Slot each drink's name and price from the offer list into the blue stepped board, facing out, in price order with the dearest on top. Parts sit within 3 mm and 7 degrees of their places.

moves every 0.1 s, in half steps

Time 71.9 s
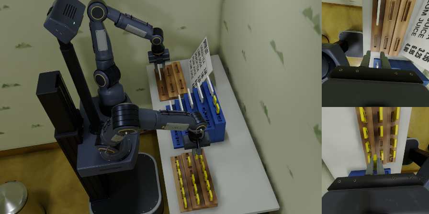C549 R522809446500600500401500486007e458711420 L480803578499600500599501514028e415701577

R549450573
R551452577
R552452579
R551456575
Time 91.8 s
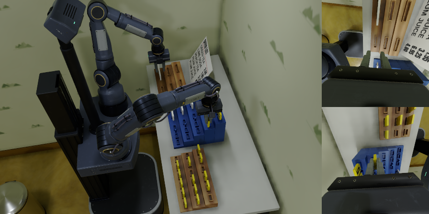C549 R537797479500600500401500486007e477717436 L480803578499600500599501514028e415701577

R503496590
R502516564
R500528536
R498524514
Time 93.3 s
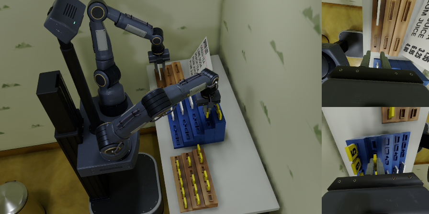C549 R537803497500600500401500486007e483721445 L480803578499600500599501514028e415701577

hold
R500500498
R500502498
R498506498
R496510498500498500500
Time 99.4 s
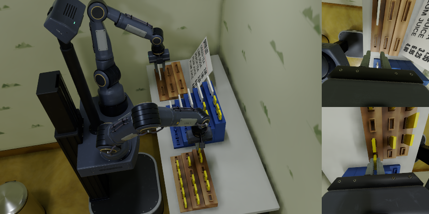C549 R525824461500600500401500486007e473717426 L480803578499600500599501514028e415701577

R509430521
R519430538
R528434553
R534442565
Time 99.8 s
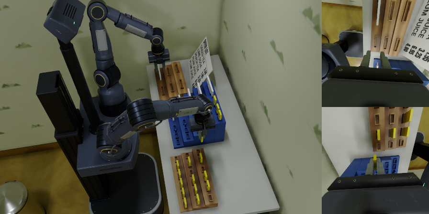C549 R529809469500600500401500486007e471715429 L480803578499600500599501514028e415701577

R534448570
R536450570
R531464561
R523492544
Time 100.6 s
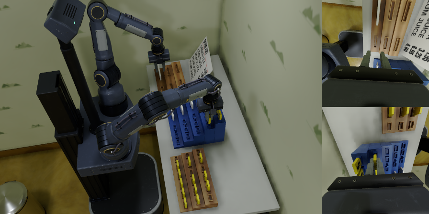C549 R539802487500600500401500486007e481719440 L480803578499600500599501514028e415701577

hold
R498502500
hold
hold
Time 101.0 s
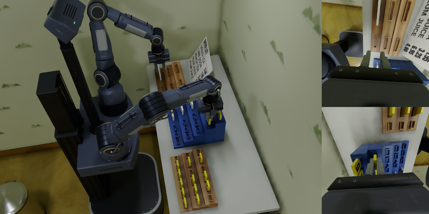C549 R539803487500600500401500486007e481719440 L480803578499600500599501514028e415701577

hold
R498500500
R498502500
R498506500
R498508500
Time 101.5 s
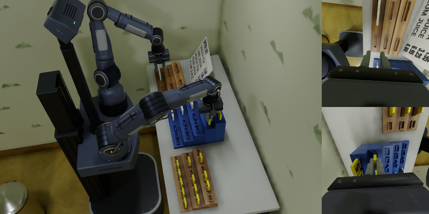C549 R539804487500600500401500486007e481720440 L480803578499600500599501514028e415701577

R498512500
R498514500
R498514498
R498514500
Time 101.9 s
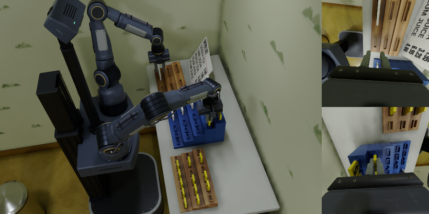C549 R539807487500600500401500486007e482720441 L480803578499600500599501514028e415701577

R498508500
hold
R498504498
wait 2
R498504500500498500521
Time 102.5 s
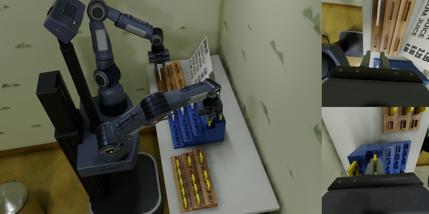C549 R539808487500600500401500486007e483720440 L480803578499600500599501514028e415701577

hold
R498504500500500500500
R500502498
hold
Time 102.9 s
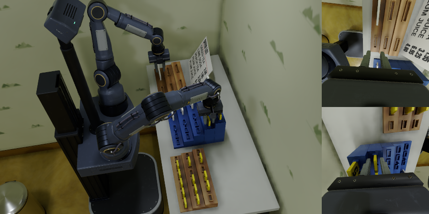C549 R539809487500600500401500486028e483721441 L480803578499600500599501514028e415701577

hold
R498484500
R498458500
R493432493
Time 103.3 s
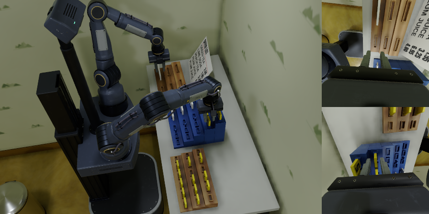C549 R539803487500600500401500486028e482720440 L480803578499600500599501514028e415701577

R486418480
R473430457
R460464430
R450498415
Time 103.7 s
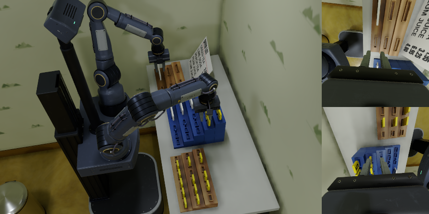C549 R534791479500600500401500486028e472713434 L480803578499600500599501514028e415701577

R447514410
R447522412
R449528411
R449536411
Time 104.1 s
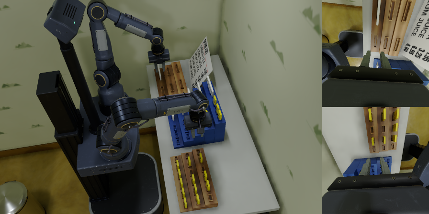C549 R522797457500600501401500486028e458709425 L480803578499600500599501514028e415701577

R450542415
R452544417
R452544417
R452544419
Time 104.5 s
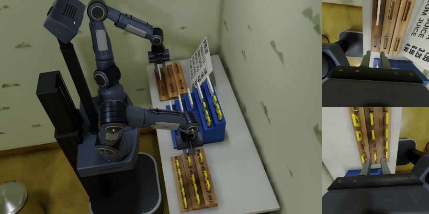C549 R511807439500600501401500486028e448707421 L480803578499600500599501514028e415701577

R450544417
R455548425
R463556440
R475560459
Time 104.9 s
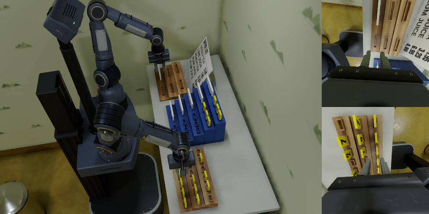C549 R503819424500600501401500486028e445707419 L480803578499600500599501514028e415701577

R487560475
R493548489
R496530498
R498514500
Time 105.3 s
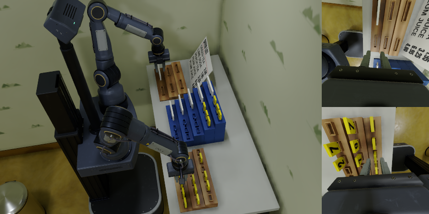C549 R502828422500600501401500486028e451710416 L480803578499600500599501514028e415701577

R498504500
hold
hold
R498516502500502500500
R498532502e525516487
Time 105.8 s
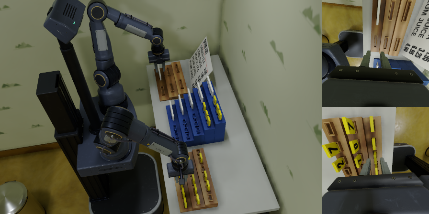C549 R502828422500600500401500486028e452710416 L480803578499600500599501514028e415701577

R498534500
R500528500
R498520500
R498512500
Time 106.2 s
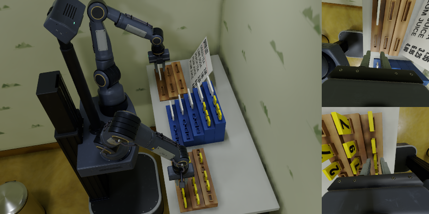C549 R502836422500600500401500487028e457714414 L480803578499600500599501514028e415701577

R498506500
hold
R500500500
hold
R498500500
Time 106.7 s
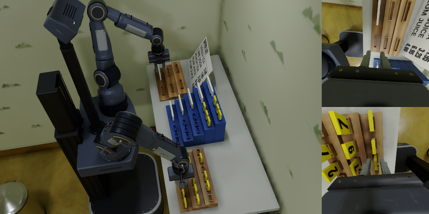C549 R502837422500600500401500487028e458714414 L480803578499600500599501514028e415701577

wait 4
R498498502
hold
hold
hold
R498500500500500500472
hold
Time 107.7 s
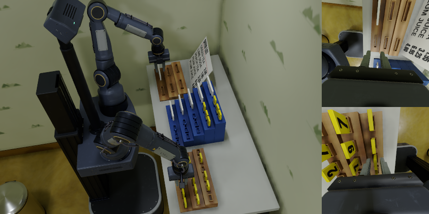C549 R502837422500600500401500487028e458714414 L480803578499600500599501514028e415701577

hold
hold
hold
hold
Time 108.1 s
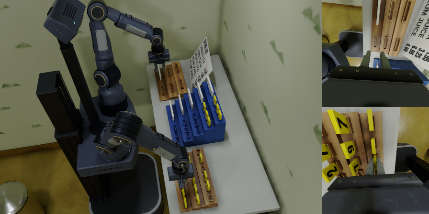C549 R502837422500600500401500487008e458714414 L480803578499600500599501514028e415701577

hold
hold
R498486500
R498468500
R499444506
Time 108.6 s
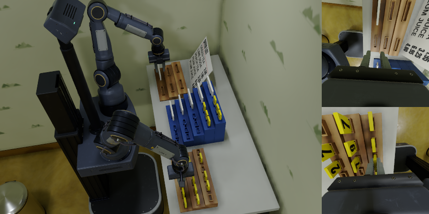C549 R502833422500600500401500487007e456713414 L480803578499600500599501514028e415701577

R501420512
R506416534
R514428565
R519446590
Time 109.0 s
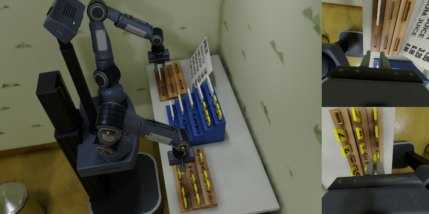C549 R504817432500600500401500487007e446707419 L480803578499600500599501514028e415701577

R522462600
R522470602
R523472608
R523474608
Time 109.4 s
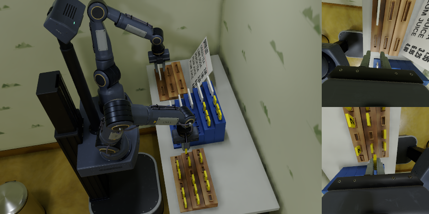C549 R510810455500600500401500487007e452707422 L480803578499600500599501514028e415701577

R525478608500498500500
R525482610
R525486606
R525488606
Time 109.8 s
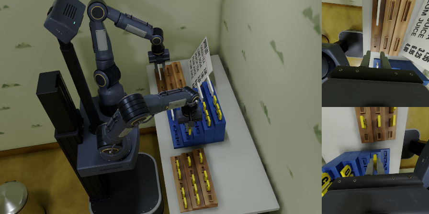C549 R515807479499600500401499486007e464710430 L480803578499600500599501514028e415701577

R523490606
R525492608
R525494612
R521506596
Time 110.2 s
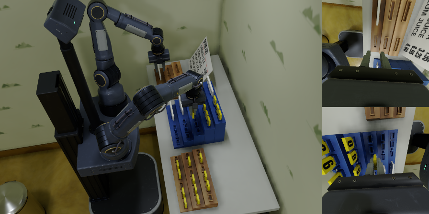C549 R521805502499600500401499486007e476715443 L480803578499600500599501514028e415701577

R514524569
R508530535
R502524514
R498516498
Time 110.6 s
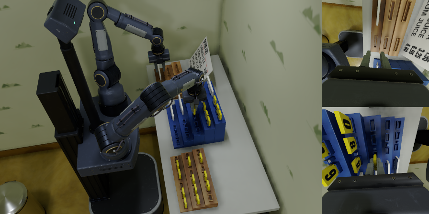C549 R522811510500600500401500486007e482719451 L480803578499600500599501514028e415701577

R498512496
R500506496
hold
hold
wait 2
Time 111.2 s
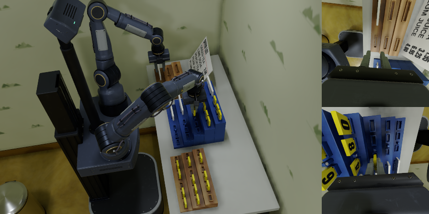C549 R522812509500600500401500486007e483720451 L480803578499600500599501514028e415701577

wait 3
R500500498
R500504498
R500506498
R498508498
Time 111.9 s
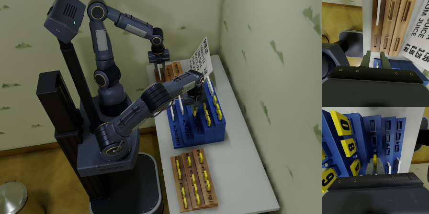C549 R523813509500600500401500486007e483720451 L480803578499600500599501514028e415701577

R498512498
R498514500
R498514500
R498512498
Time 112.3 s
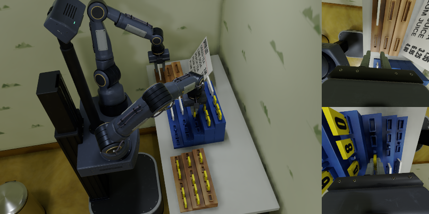C549 R523816509500600500401500486007e484721452 L480803578499600500599501514028e415701577

R498508498
hold
hold
R500500498500500500521
hold
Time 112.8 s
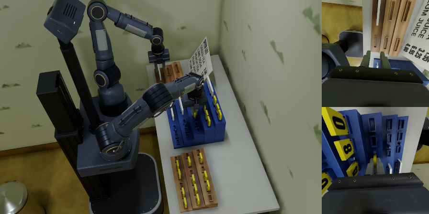C549 R523817509499600500401499486007e484721452 L480803578499600500599501514028e415701577

hold
hold
hold
hold
R498494498
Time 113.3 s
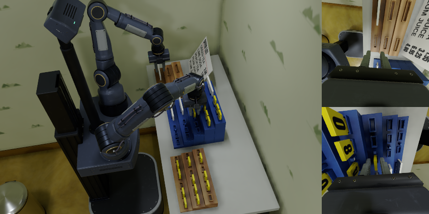C549 R523818509499600500401499486028e485721452 L480803578499600500599501514028e415701577

R498472498
R498446496
R497424490
R499416476
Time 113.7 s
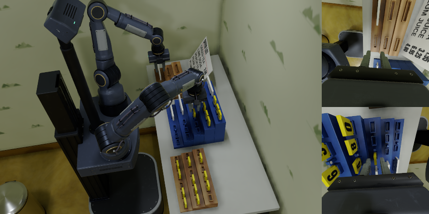C549 R523807508500600500401500486028e481718450 L480803578499600500599501514028e415701577

R501446443
R502484413
R504514399500500500500
R504524401
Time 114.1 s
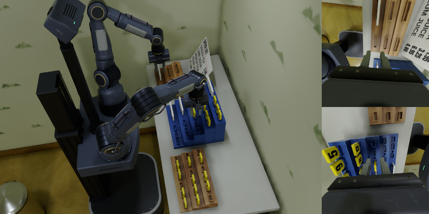C549 R523801495500600500401500486028e474714439 L480803578499600500599501514028e415701577

R504526401
R504526397e480500448
R504528397
R504528401
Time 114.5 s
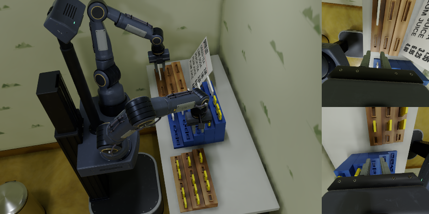C549 R525807473500600500401500486028e469713428 L480803578499600500599501514028e415701577

R506528401
R505528409
R502534433
R499540460
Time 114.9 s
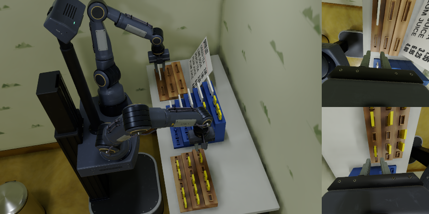C549 R526814453500600500401500486028e467715422 L480803578499600500599501514028e415701577

R500534484
R500520496
R498508500
hold
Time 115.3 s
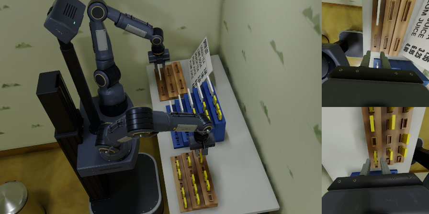C549 R526820450500600500401500486028e469716421 L480803578499600500599501514028e415701577

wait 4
R498498502
hold
hold
hold
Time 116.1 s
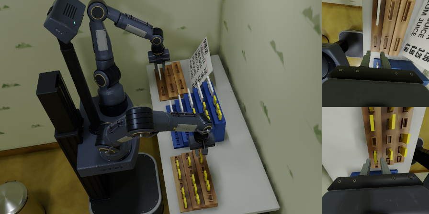C549 R526820450500600500401500486028e469716421 L480803578499600500599501514028e415701577

R500514500
R500528500
R498532500
R498526500
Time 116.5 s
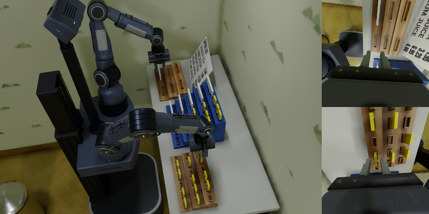C549 R527824450500600500401500486028e472718422 L480803578499600500599501514028e415701577

R496518500
R496514500
R498508498
hold
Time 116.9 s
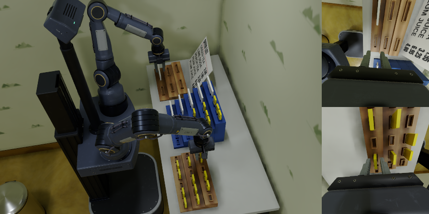C549 R526829450500600500401500486028e474719422 L480803578499600500599501514028e415701577

hold
hold
R498500500500500500472
hold
hold
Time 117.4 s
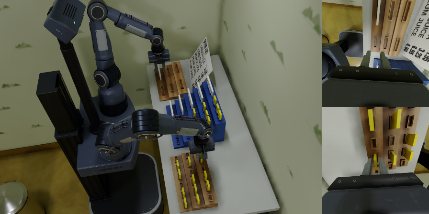C549 R527829450500600500401500486013e474719422 L480803578499600500599501514028e415701577

hold
hold
hold
R498486500
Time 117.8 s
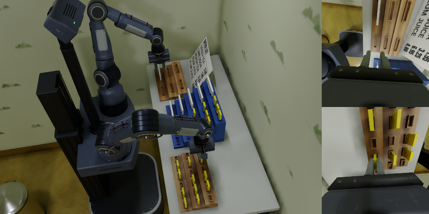C549 R527829450500600500401500486007e474719422 L480803578499600500599501514028e415701577

R498466500
R498448514
R498436536
R498438565
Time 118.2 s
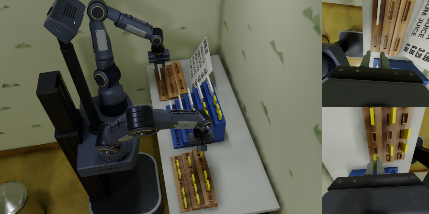C549 R526819453500600500401500486007e470716423 L480803578499600500599501514028e415701577

R494452589
R494464603
R494466607
R494466605
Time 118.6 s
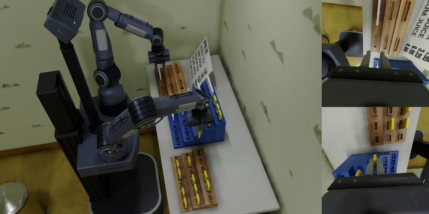C549 R526809477500600500401500486007e472714431 L480803578499600500599501514028e415701577

R492468606
R493482591
R494506569
R497520541
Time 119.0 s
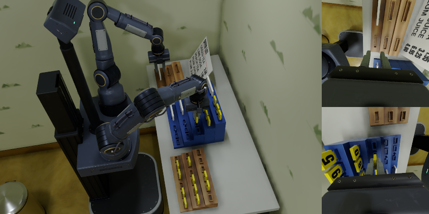C549 R524807494500600500401499486007e477716441 L480803578499600500599501514028e415701577

R498520516
R498516502
R498512496
hold
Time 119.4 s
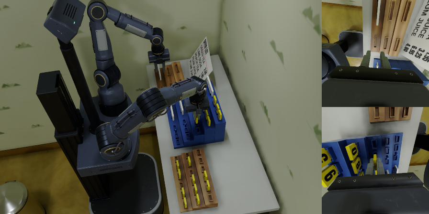C549 R524811496500600500401500486007e479717443 L480803578499600500599501514028e415701577

hold
R498500500
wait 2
R498500498
R498502498
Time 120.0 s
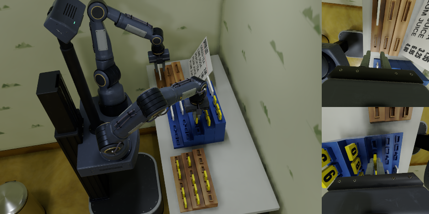C549 R524812496500600500401500486007e479717443 L480803578499600500599501514028e415701577

R500506498
R500508498
R498512498
R498514498
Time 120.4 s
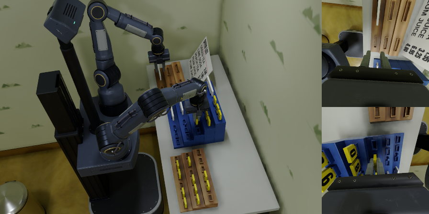C549 R524814496500600500401500486007e480718443 L480803578499600500599501514028e415701577

R498514498
R498512500
R498508500
R498504498
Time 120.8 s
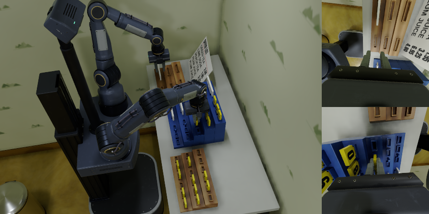C549 R524816496500600500401500486007e481719443 L480803578499600500599501514028e415701577

hold
hold
R500498500
hold
R498498500500498500521
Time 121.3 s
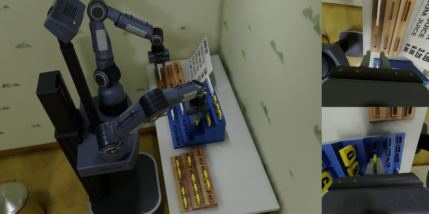C549 R525817496499600500401499486007e481719443 L480803578499600500599501514028e415701577

hold
hold
hold
hold
